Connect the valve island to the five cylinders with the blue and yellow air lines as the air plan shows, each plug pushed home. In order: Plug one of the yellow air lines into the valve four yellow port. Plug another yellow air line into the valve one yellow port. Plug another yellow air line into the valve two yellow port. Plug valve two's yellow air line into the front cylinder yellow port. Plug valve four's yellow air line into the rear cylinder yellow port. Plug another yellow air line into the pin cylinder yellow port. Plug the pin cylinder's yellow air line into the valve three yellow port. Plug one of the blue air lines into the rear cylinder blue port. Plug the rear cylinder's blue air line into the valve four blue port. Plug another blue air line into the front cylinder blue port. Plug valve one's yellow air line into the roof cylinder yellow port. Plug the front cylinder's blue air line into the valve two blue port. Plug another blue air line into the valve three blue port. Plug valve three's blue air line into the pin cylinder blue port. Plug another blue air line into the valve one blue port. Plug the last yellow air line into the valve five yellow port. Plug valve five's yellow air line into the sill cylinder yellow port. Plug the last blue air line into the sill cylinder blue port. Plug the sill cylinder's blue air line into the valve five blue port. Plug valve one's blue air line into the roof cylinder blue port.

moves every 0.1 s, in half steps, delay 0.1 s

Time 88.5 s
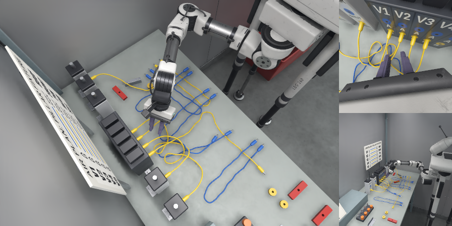C567 R476711319484587453405499532026e507676433

R571508490500416498500e491534485
R569506492500416500500e487530475
R568506496500416500500e484530465
R566504498500418500500e482526457
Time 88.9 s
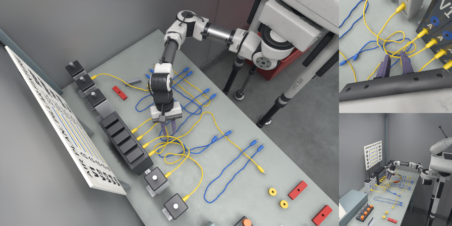C567 R490713318514587453404500472026e505683430

R566506498500418500500e482520455
R566508500500418498500e481514447
R566510502500416498500e481510443
R564508501500416500500e481506437
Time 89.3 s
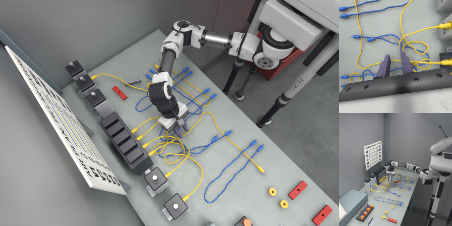C567 R504714318538587468436500423026e502688421

R562504501500418500500e483502437
R562504503500418500500e485472439
R560504503500418500500e485442441
R558504503500418500500e491426441
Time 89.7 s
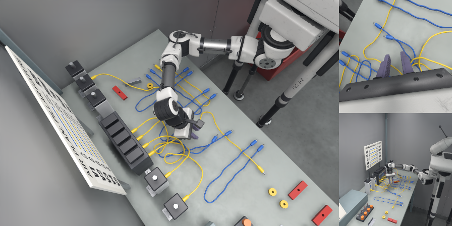C567 R517715318550587495491500400026e498687408

R556506503500418500500e495416436
R554504503500418500500e502416432
R552512503500420500500e506430428
R550534503500424500500e510450426
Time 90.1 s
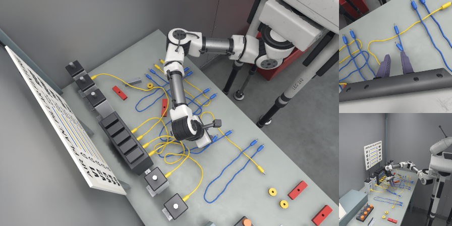C567 R529716319543587524549500413026e497670395

R536546500500440500500e507476440
R520552501500466500500e500510468
R506542500500488500500e497522486
Re498512496
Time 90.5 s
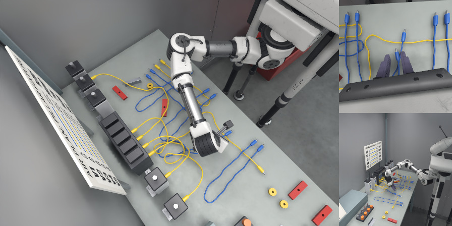C567 R537724320529587540580500441026e498665383

R500504500
hold
hold
R496524502500500500496
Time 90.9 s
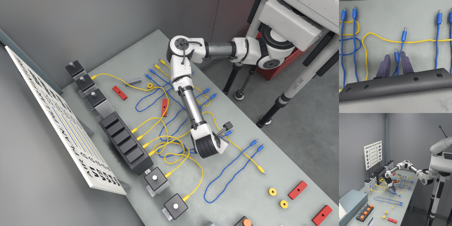C567 R537727320529587541581500442026e498666383

R496546502e496524502
R496554502e496526500
R498544500500500500506e498518496
R500526500
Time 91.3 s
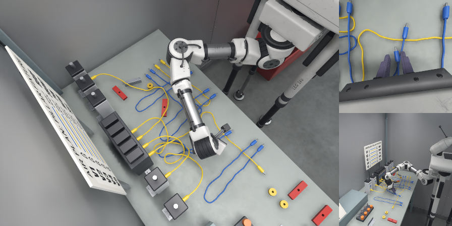C567 R536734320529586541581500442024e498670383

hold
hold
R500500500498500500478
hold
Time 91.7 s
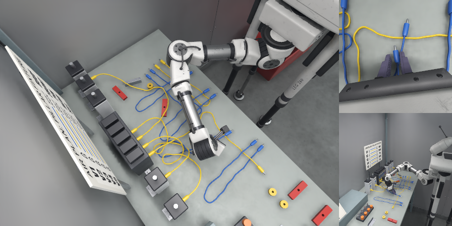C567 R536738320529586541581500442022e497672382

hold
hold
hold
hold
R500474498502504500500
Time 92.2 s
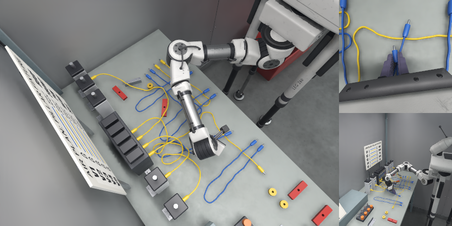C567 R536738320529587540581500442012e497672383

R500446496502514500500
R498424492500538500500e505458528
R495418486500564500500e505452548
R487426473500582500500e505462552
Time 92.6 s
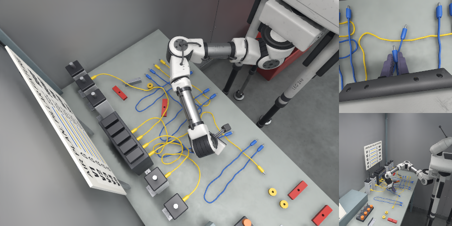C567 R536728319534587537573500432012e498667385

R478442461500588498500e507466550
R471454450500592498500e510466547
R465458446500592500500e512466547
R461458448500594500500e507486548
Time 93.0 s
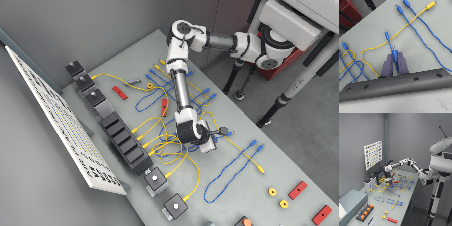C567 R532714310550586506512500401012e500657397

R461460452498594500500e507492548
R462462456498594500500e511484549
R464464462500594500500e516476545
R464466470500594500500e516480543
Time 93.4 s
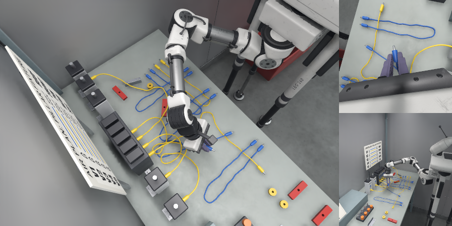C567 R524707301545587477454500411012e501655405

R463466476500594500500e516478539
R467470482500594500500e510490531
R469474488500592500500e507498522
R470476494500592500500e501506512
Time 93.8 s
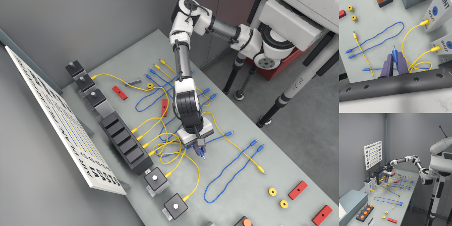C567 R517700295520587455409500460012e504651413

R470480498500594500500e500496498
R472488499500594500500e497490480
R470500498500590500500e492496462
R466518492500586500500e483514443
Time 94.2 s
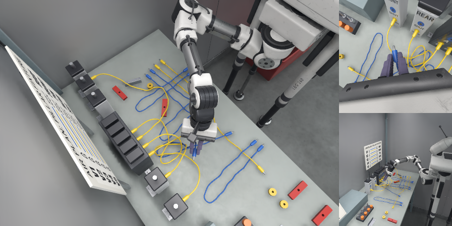C567 R511696295488587452403500525012e504651412

R461538486500582500500e484512429
R455554476500562500500
R450558469500540500500
R455552472500520500500
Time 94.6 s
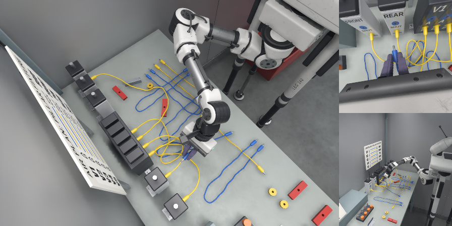C567 R503703291464586465430500572012e501653400

R465540476500508500500
R481524485
hold
hold
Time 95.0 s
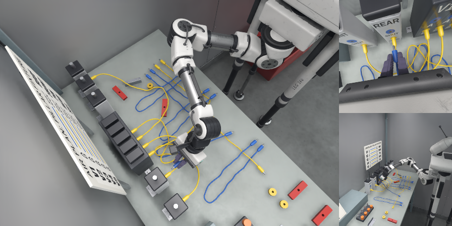C567 R495711286461587469437500578012e500658393

hold
hold
R488500491494500508500
R477500481487500515500e500498502
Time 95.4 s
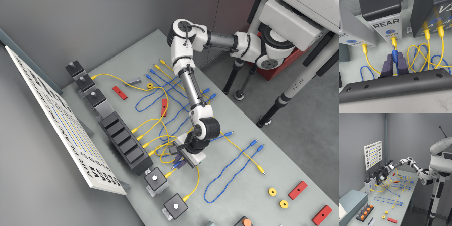C567 R495711286460586468437500578012e500658393

R469500476489500513500
R467498474494500508500
R471500476
R475500479
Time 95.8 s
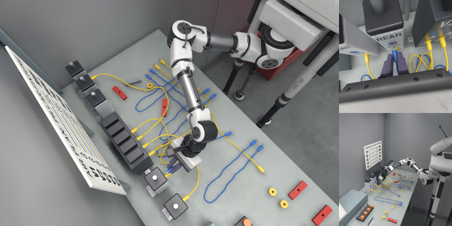C567 R489711281454581463438500578012e499658392

R477500483
R475500483
R479500485
R486500491e502494496
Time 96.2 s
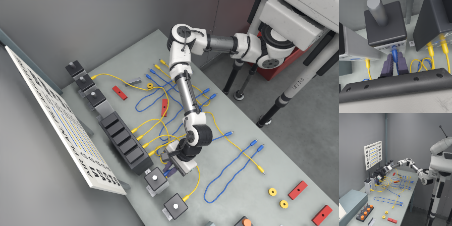C567 R486711278455582464437500578013e499660389

R494500496
R498500500
R500500502498500504500
hold
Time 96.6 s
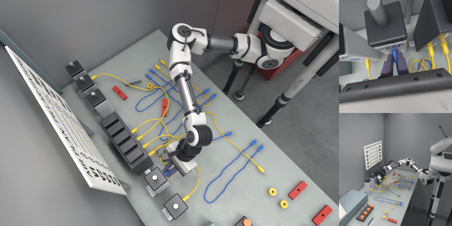C567 R486711278454581463437500578012e499659390

hold
R498498500500500500514
R498498500500500500513
hold
hold
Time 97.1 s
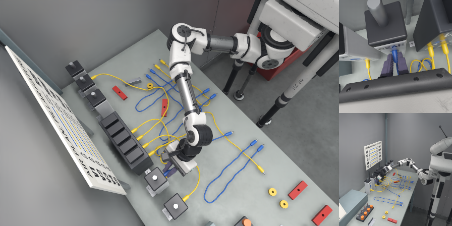C567 R486711278454581463437500578012e499659390

hold
hold
R504498502
R512478509
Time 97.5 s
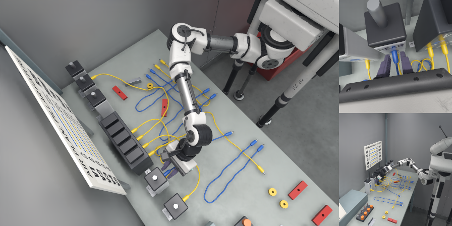C567 R485711279454580463437500578025e499659390

R521456517500498500500
R541438528500484500500e510468541
R556438537500468500500e511474561
R566464538502446498500e506504576
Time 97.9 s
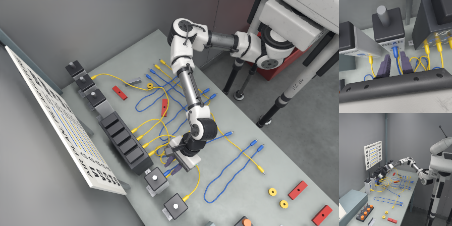C567 R490703282455580461434500575025e500655394

R568494534504426498500e500538578
R568514532504416498500e498558574
R568520532502414498500e499566562
R568522534502414498500
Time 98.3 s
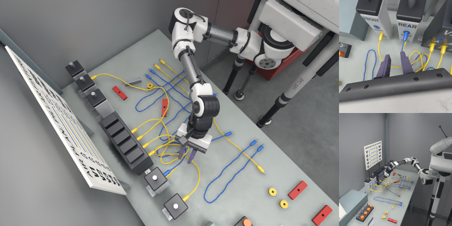C567 R504700289478582447407499537025e501660410

R566522536504414498500
R568524538504414498500
R570524540504412498500
R570524544504412500500e494552494
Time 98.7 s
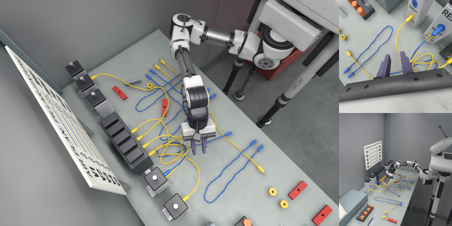C567 R518704297512583446403499477025e500675417

R566524546504414500500e495542484
R564522545502414502500e493540474
R564522545502414502500e492536462
R562524547504414502500e492524458
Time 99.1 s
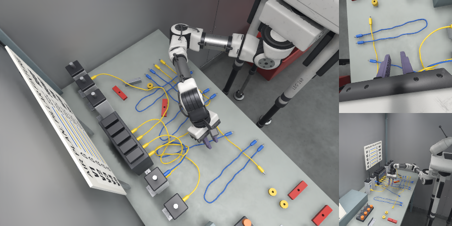C567 R532708307540584464434499425025e499685414

R559524549504414502500e492520454
R557522549502412502500e493518448
R556526547502414502500e493518446
R552538545500418502500e494512454
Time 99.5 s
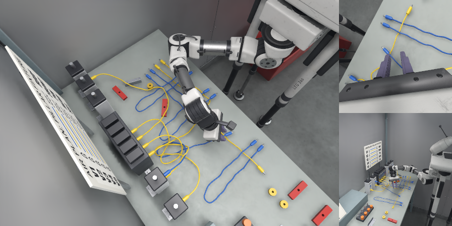C567 R544713317551586494490500401025e498690405

R546552540500428502500e496492462
R529558528500452502500e497492482
R513552513500478502500
R504532504
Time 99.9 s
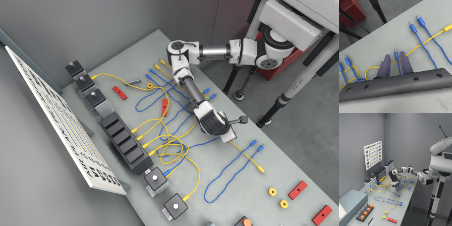C567 R553723325546586519539500408025e497690398

R500512500
R500502500500500500500
R500500500
R500502500500500500497
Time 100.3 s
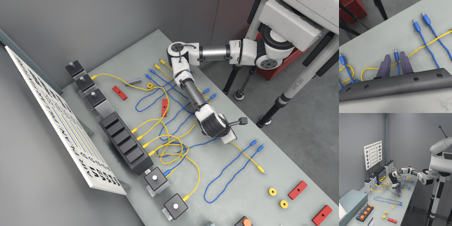C567 R553727326546587520541500409025e497692398

R500514502
R500528504
R498538504500502500500
R498540502
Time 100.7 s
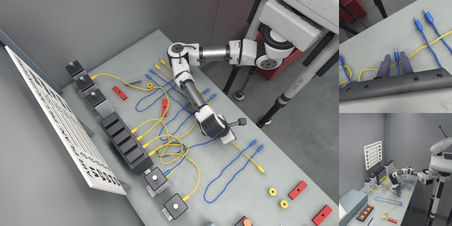C567 R553731326546587520541500409023e498694398

R500536502e504512506
R500528500500500500477
R500516500
hold
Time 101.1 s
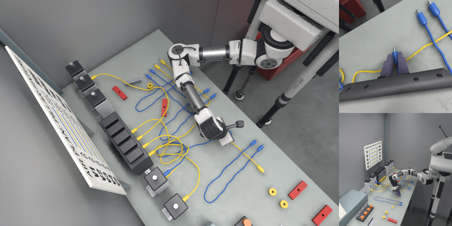C567 R553737326546586520540500409013e498697400

hold
R500502500
R500480500500504502500
R498450496500512502500
R488416491500538500500e497454528
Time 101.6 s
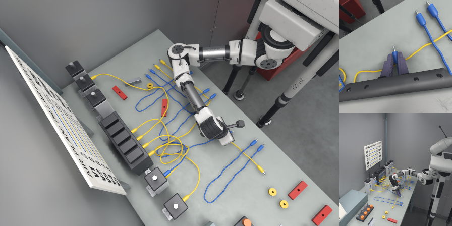C567 R553735326546587519539500408012e498697400

R475396485500562498500
R447390481500574498500
R419394480500578498500e511442565
R401396483500578500500
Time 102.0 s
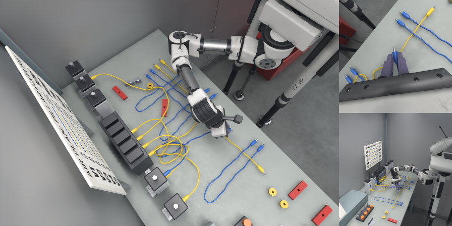C567 R545714323550587498496500400012e498687408

R395398484500576500500e517436557
R391400486500576500500e519432549
R386404488500580500500e524428547
R386418498500588500500e529436552
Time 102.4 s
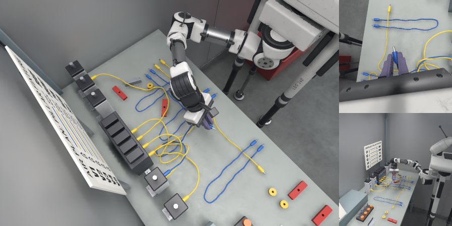C567 R523692319541587472444500417012e501673420

R385436508500592500500e537440560
R391466522500594502500e543448564
R400492535500596502500e550456573
R411522547500596502500e554466573
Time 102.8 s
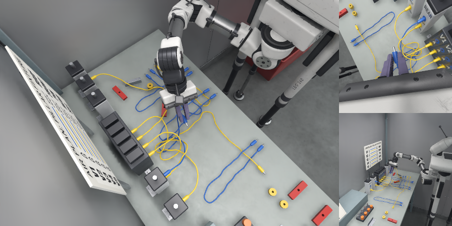C567 R500682322515587453405500470012e508660431

R415542558500594500500e559462567
R417552558500592500500e553458551
R417556554500590500500e534472530
R416564540500586500500e508490504
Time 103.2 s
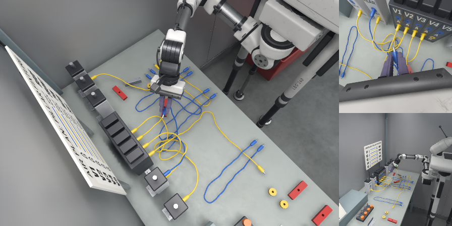C567 R482690333482587453407500537012e519653445

R415570525500576500500e481514483
R422570500502556500500e460532466
R433566480502534502500
R449556473502516502500
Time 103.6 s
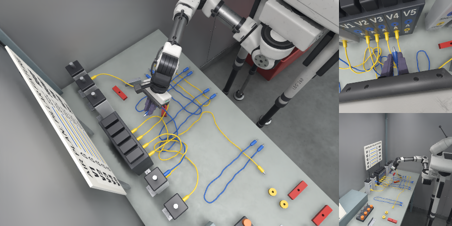C567 R465704336463587467434501575012e517655443

R465542476
R483522485
R494508492
hold
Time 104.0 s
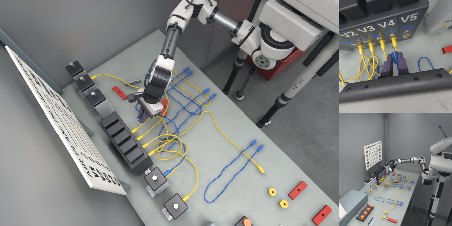C567 R458711332461587469438500578012e511659436

hold
R486496491
R473492483500502498500
R467494476e484496467
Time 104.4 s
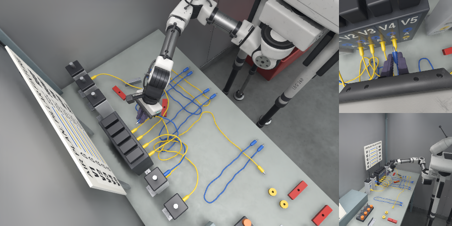C567 R457711331461587469438500578012e511659435

R467496474e484496467
R469498476e486500471
R475500481
R477500483
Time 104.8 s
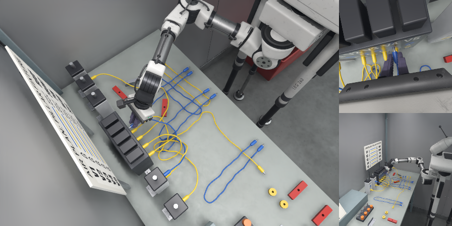C567 R450710326462587470438500579012e507659428

R477500485
R481500487
R488500493
R494500500
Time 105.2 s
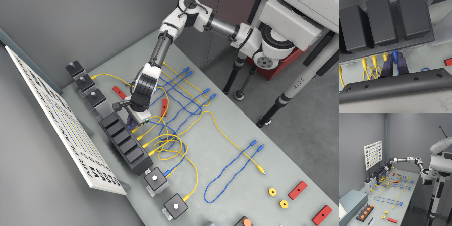C567 R448710324463588470438500578012e505660425

R500498504
R502498504
hold
hold
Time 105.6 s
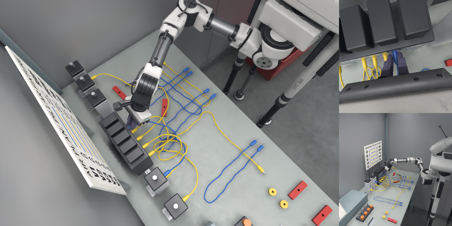C567 R448710324461587469438500578012e506660426

R502500504500500500514
hold
hold
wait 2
R500498500
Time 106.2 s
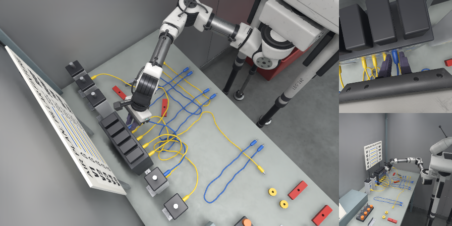C567 R448710324461587469438500578026e506661426

R506488504
R517466511
R537446518500494500500e522470529
R561436519500480500500e528468536
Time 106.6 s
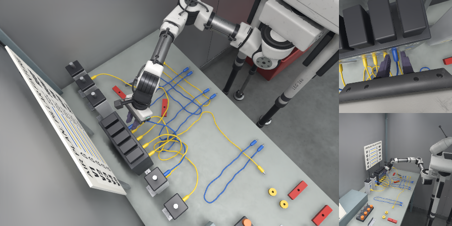C567 R450707326461587469438500579026e507659428

R584450508500460500500e528490546
R604480494500438500500e518524543
R615508482500422500500e508548538
R619518478500414500500e499558524
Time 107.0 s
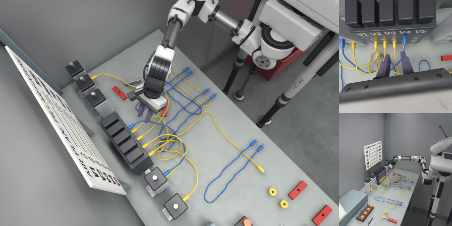C567 R466697327470587460420500560026e512657436

R621520476500414498500e491558510
R621520478500414498500e486560497
R623520479500412498500e481556485
R623520481500412500500e476550469
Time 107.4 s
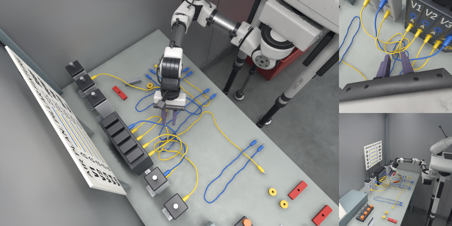C567 R491701323498587450400500503026e511668439

R623522483500412498500e472544458
R621522484500414498500
R621522486500414498500
R619520486500414500500e466530426
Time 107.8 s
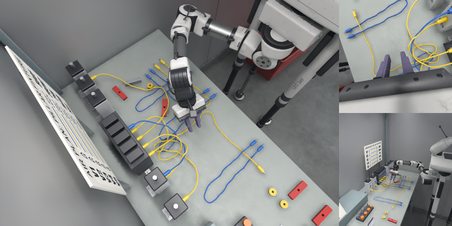C567 R516705320528587459417500444026e506678432

R617520490500414500500e469520414
R615520492500416500500e471518406
R612522494500416498500e476518393
R612522494500416498500e480512381
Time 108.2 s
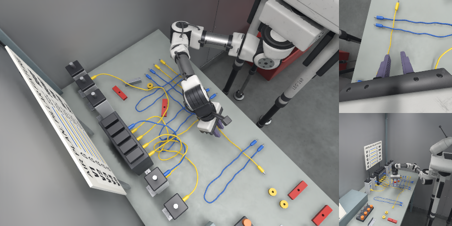C567 R541710318546587482465499406026e499683414

R611522492500416500500e487506369
R609520490500416500500e496508358
R603524489500418500500e508508354
R595542491500424500500e519518363
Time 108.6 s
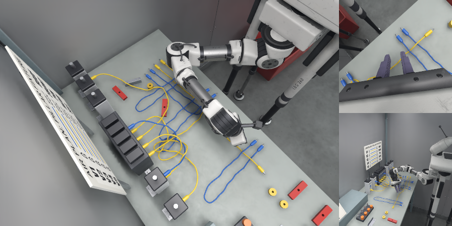C567 R567715317547587516533500406026e497686380

R570554494500444500500e521524399
R540558498500470500500e515528449
R514546501500488500500e505524486
R502522500
